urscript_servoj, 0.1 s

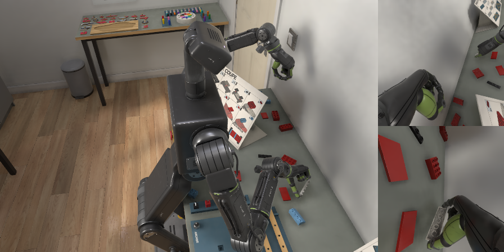R joints 15 26 -51 117 -12 -72 0, 442 -110 41, 44 -44 -78, 71 71 0, 63, tips 16 -5 124, 15 100 125, 7 45 63, -10 43 56, -22 42 51. L joints 63 66 -37 113 89 -82 2, 445 270 324, 0 -1 -100, -77 64 -1, 0, tips 17 -42 106, 19 -51 108, 7 -45 63, -10 -42 57, -21 -42 52. Torso joints 467. Base. Camera -71 -759 1061, 6 73 -68, 99 -13 -5
servoj([0.2605, 0.4553, -0.8824, 2.0473, -0.2028, -1.2607, 0.0064]) # right
rq_move(89) # right
set_thumb([0.016, -0.005, 0.124]) # right
set_index([0.015, 0.100, 0.125]) # right
set_middle([0.007, 0.045, 0.063]) # right
set_ring([-0.010, 0.043, 0.056]) # right
set_little([-0.022, 0.042, 0.051]) # right
servoj([1.0910, 1.1557, -0.6415, 1.9789, 1.5597, -1.4362, 0.0348]) # left
rq_move(255) # left
set_thumb([0.017, -0.042, 0.106]) # left
set_index([0.019, -0.051, 0.108]) # left
set_middle([0.007, -0.045, 0.063]) # left
set_ring([-0.010, -0.042, 0.057]) # left
set_little([-0.021, -0.042, 0.052]) # left
set_torso([0.467])
set_base([0.000, 0.000, 0.0000])

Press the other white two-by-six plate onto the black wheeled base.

servoj([0.2381, 0.4495, -0.9017, 2.0044, -0.2781, -1.2110, 0.0291]) # right
rq_move(128) # right
set_thumb([0.017, 0.016, 0.126]) # right
set_index([0.016, 0.081, 0.128]) # right
set_middle([0.007, 0.045, 0.062]) # right
set_little([-0.021, 0.041, 0.051]) # right
servoj([1.0916, 1.1549, -0.6417, 1.9797, 1.5592, -1.4366, 0.0360]) # left
set_thumb([0.021, -0.062, 0.091]) # left
set_index([0.023, -0.032, 0.093]) # left
set_little([-0.022, -0.042, 0.052]) # left
set_base([0.000, 0.000, 0.0001])
